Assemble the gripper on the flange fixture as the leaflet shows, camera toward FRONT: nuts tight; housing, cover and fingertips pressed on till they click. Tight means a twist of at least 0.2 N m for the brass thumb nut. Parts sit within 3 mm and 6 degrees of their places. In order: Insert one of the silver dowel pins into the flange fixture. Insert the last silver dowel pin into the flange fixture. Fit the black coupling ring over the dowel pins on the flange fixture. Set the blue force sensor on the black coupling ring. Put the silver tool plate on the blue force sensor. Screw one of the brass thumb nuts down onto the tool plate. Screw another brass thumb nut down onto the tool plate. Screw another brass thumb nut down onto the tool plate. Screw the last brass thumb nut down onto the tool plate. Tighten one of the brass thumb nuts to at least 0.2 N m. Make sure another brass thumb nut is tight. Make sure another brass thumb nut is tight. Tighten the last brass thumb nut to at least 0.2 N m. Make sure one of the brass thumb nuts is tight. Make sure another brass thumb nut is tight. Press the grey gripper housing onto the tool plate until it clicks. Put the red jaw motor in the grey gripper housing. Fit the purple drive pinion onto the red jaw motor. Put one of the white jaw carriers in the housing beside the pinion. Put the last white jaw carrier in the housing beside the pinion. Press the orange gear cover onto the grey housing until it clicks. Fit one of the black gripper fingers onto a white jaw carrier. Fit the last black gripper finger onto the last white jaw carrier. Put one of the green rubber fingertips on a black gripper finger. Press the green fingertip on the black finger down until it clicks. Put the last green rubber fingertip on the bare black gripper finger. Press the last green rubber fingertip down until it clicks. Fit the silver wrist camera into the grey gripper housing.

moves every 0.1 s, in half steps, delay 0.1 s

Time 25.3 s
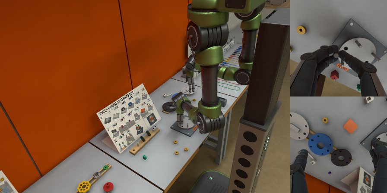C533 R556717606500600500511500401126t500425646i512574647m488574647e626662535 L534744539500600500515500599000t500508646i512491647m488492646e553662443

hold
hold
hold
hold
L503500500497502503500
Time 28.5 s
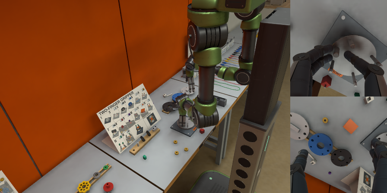C533 R556717606500600500511500401126t500425646i512574647m488574647e626662535 L536751542497600495515505599022t500520645i512481647m488481646e551663448

L471444483500494500500
L437446466502488499500
L402448448503480500500
L372454434503474500500
L357460425503470500500
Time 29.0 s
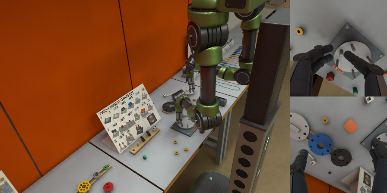C533 R556717606500600500511500401126t500425646i512574647m488574647e626662535 L525741537498600496508504600022t500520645i512481647m488481646e555662443

L349466421503470500500
L347474418503470500500
L344480418503470500500
L342488419501468502500
L342498419500468500500
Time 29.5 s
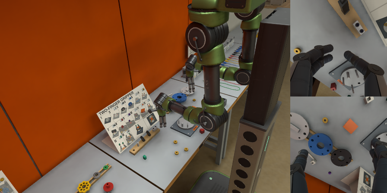C533 R556717606500600500511500401126t500425646i512574647m488574647e626662535 L495735522499600499487501599022t500520645i512481647m488481646e559662447

L342510419500468500500
L353524423500470500500
L372542431500474500500
L403554447501480502500
L438556465
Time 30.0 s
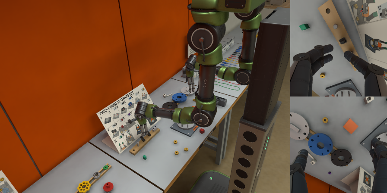C533 R556717606500600500511500401126t500425646i512574647m488574647e626662535 L466739507501600500468500595022t500520645i512481647m488481646e547663456

L468546482
L488528492498498501500
hold
hold
hold
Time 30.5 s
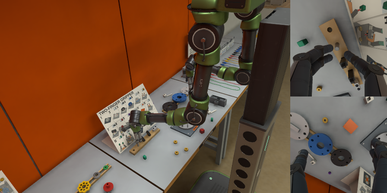C533 R556717606500600500511500401126t500425646i512574647m488574647e627662535 L460746504500600500464500593022t500520645i512481647m488481646e543663458

hold
L502514499t500505500i500495500m500495500
L502530499503500500500
L502542499i500496500
L502540499
L502528499
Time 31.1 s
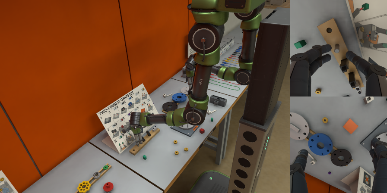C533 R556717606500600500511500401126t500425646i512574647m488574647e627662535 L460751504500600501464500593031t500524646i512476647m488476647e541662459

hold
hold
L502500499
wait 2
Lt500495500i500505500m500505500
hold
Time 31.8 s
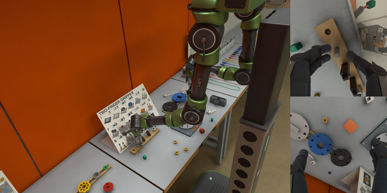C533 R556717606500600500511500401126t500425646i512574647m488574647e627662535 L460753504500600501464499593032t500525646i512476647m488476647e540662459

Lt500495500i500505500m500505500
Lt500495500i500505500m500505500
Lt500495500i500505500m500505500
Lt500495500i500505500m500505500
Lt500495500i500505500m500505500
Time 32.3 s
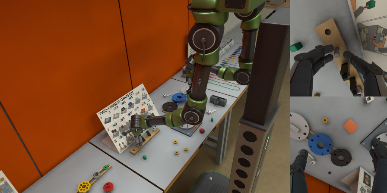C533 R556717606500600500511500401126t500425646i512574647m488574647e627662535 L460753504500600501464499593016t500517646i512484647m488484647e540662459

Lt500495500i500505500m500505500
Lt500495500i500505500m500505500
Lt500495500i500505500m500505500
Lt500495500i500505500m500505500
Lt500499500i500501500m500505500
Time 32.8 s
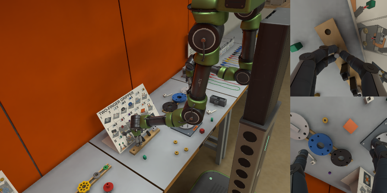C533 R556717606500600500511500401126t500425646i512574647m488574647e627662535 L460753504500600501464499593003t500510646i512490647m488490647e540662459

Lt500499499i500502499m500503499
Lt500496498i500504498
L502500499
Lm500502499
hold
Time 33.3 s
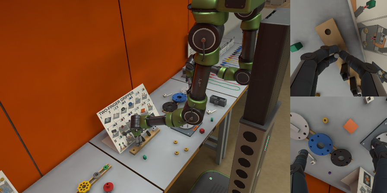C533 R556717606500600500511500401126t500425646i512574647m488574647e627662535 L460754504500600501464499593001t500509645i512491647m488491647e540662459

hold
L502480499
L504458499
L517428502500502500500
L536408507500506500500
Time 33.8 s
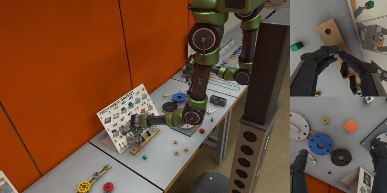C533 R556717606500600500511500401126t500425646i512574647m488574647e627662535 L460750504500600501464499593001t500509645i512491647m488491647e543663458

L572402516500514500500
L607410524500520500500
L637430533500528500500
L655450542500532500500
L661468550499536498500
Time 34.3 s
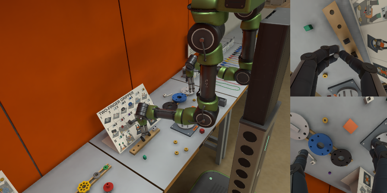C533 R556717606500600500511500401126t500425646i512574647m488574647e627662535 L477733508499600501475499597001t500509645i512491647m488491647e559662450

L662482557499538498500
L659492567500538497500
L657502574502540499500
L653510582502540499500
L648518588502542499500
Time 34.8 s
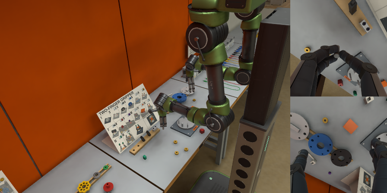C533 R556717606500600500511500401126t500425646i512574647m488574647e626662535 L509730521499600500500500600001t500509645i512491647m488491647e563660438

L643524598502542499500
L637530606502542499500
L629536615502542499500
L619542619500542497500
L603544615500538497500
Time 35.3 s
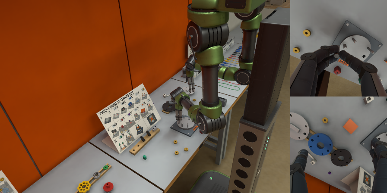C533 R556717606500600500511500401126t500425646i512574647m488574647e626662535 L535736541499600499529501596001t500509645i512491647m488491647e552662445

L584544602500534497500
L561542579502526499500
L541536554502518499500
L523524528
R500498497 L510512512
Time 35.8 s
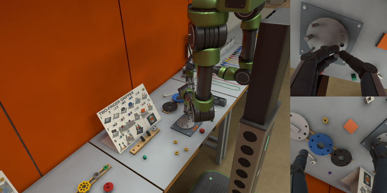C533 R556717606500600500511500401126t500425646i512574647m488574647e626662535 L549744558499600499547501588001t500509645i512491647m488491647e549663461

hold
hold
L502500499502500499500
hold
hold
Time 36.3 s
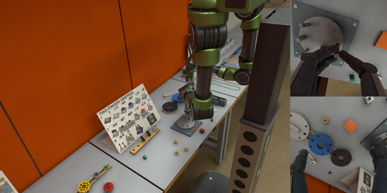C533 R556717606500600500511500401126t500425646i512574647m488574647e626662535 L550745559500600500548500588001t500509645i512491647m488491647e549663462

hold
L502498499498500501500
L500500500494500502500
L500504500
L500508500
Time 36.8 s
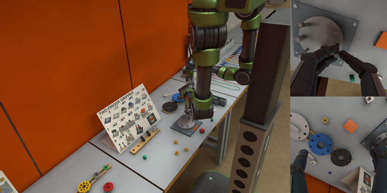C533 R556717606500600500511500401126t500425646i512574647m488574647e626662535 L550746559499600498548502588001t500509645i512491647m488491647e549662463

L502512499
L502512499498500501500
L502514499
L502514499
L500514497
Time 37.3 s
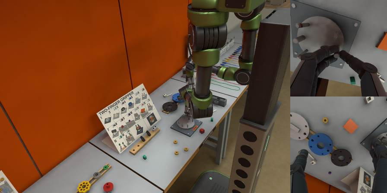C533 R556717606500600500511500401126t500425646i512574647m488574647e626662535 L550748560499600497548504588001t500509645i512491647m488491647e549662465

L500514497
L500514497
L500514497
L502510499
L502506499
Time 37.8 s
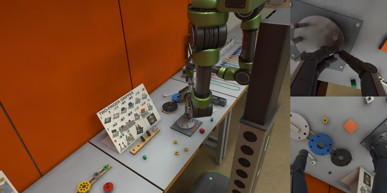C533 R556717606500600500511500401126t500425646i512574647m488574647e626662535 L550751559499600496548504588001t500509645i512491647m488491647e549662466

hold
hold
hold
R482512497500498500500 Lt500498499i500502499m500502499
R459530494 L500496497t500503500i500497500m500497500
R423558490500494500500 L500478497t500509500i500491500m500492500
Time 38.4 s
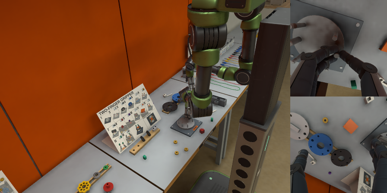C533 R555718606500600500511500401126t500425646i512574647m488574647e625662537 L550752559499600497548504588001t500509645i512491647m488491647e549662466

R393582486500492500500 L497458497t500510500i500490500m500490500
R371600483500490500500 L489448480500496500500i500490500m500491500
R364610481500490500500 L476452458502492499500i500495500m500495500
R374610481500490500500 L457462421502486499500t500502500i500498500m500498500
R390604481 L439472390503480500500
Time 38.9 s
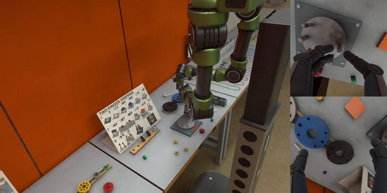C533 R533736604501600500516500401126t500425646i512574647m488574647e607662547 L548744556499600497546503589022t500519645i512481646m488481647e549663458

R419586486500494503500 L425482365503474500500
R448566490500496503500 L419490355503472500500
R475540494 L416498352503470500500
L418506353501470502500
L426512364501472502500
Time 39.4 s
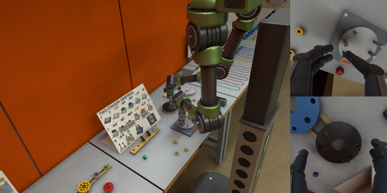C533 R519751602500600500520500402126t500425646i512574647m488574647e594659553 L533741530500600499529501596022t500520645i512481646m488481647e558660434

L436518382501476502500
L451524411501482502500
L465526438500488500500
L481520467
L492512483
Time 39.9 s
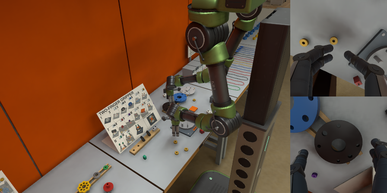C533 R519751602500600500520500402126t500425646i512574647m488574647e594659553 L521745510501600501516499599022t500520645i512481646m488481647e570657431

hold
hold
hold
hold
R502514499
R500530500
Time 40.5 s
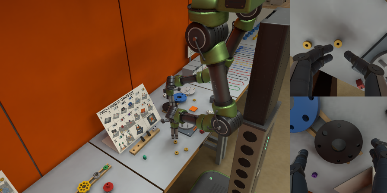C533 R519751602500600500520500402126t500425646i512574647m488574647e594659553 L521746509500600500515500599022t500520645i512481646m488481647e570657432

R500542500
R500542500
R502530499
hold
hold
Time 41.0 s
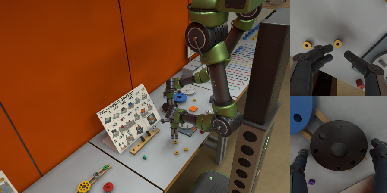C533 R519759602500600500520500402126t500425646i512574647m488574647e589657555 L521746509500600500515500599022t500520645i512481646m488481647e570657432

hold
hold
Rt500505500i500495500m500495500
hold
Rt500505500
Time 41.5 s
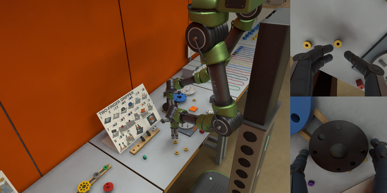C533 R519759602500600500520500402124t500429646i512570647m488570647e589657555 L521746509500600500515500599022t500520645i512481646m488481647e570657432

Rt500504500i500496500m500496500
Rt500504500i500496500m500496500
Rt500504500i500496500m500496500
Rt500499500i500499500m500499500
Rt500505502i500497501m500497501
Rt500511503i500493502m500493502
Rt500516503i500489502m500489502
hold
Ri500489502m500489502
Ri500488502
Rm500488502
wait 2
R500494500
R503486497
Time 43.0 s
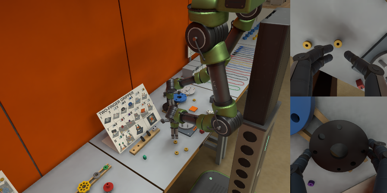C533 R519759602500600500520500402114t500434646i512565647m488565647e589657555 L521746509500600500515500599022t500520645i512481646m488481647e570657432

R507464484
R520440461
R534426424
R551424392
R563434365
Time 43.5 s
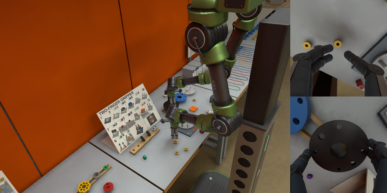C533 R523749593500600500520500402114t500434646i512565647m488565647e602661548 L521746509501600500515500599022t500520645i512481646m488481647e570657431

R568446352
R572460347
R572472347
R567484356
R559496373
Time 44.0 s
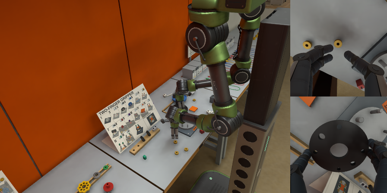C533 R536741563500600500520501402114t500434646i512565647m488565647e623663541 L521746509500600500515500599022t500520645i512481646m488481647e570657432

R546508404
R531518434
R517516463
hold
hold
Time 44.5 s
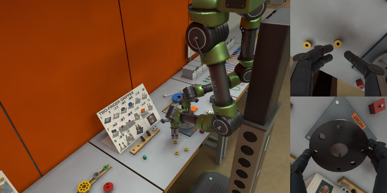C533 R543743550500600500520500402114t500434646i512565647m488565647e628662542 L521746509500600500515500599022t500520645i512481646m488481647e570657432

hold
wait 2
R502500499498498501500
R502502499
R502506499
R502510499
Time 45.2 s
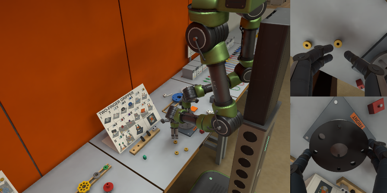C533 R543744550500600499521499402114t500434646i512565647m488565647e628662542 L521746509500600500515500599022t500520645i512481646m488481647e570657432

R502512499
R502512499
R502512499
R502514499
R502514499
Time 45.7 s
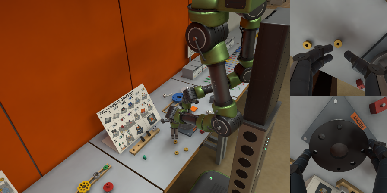C533 R543746550499600499521499402114t500434646i512565647m488565647e628662542 L521746509500600500515500599022t500520645i512481646m488481647e570657432

R500514500
R503514500
R502514499
R502512499
R502514499
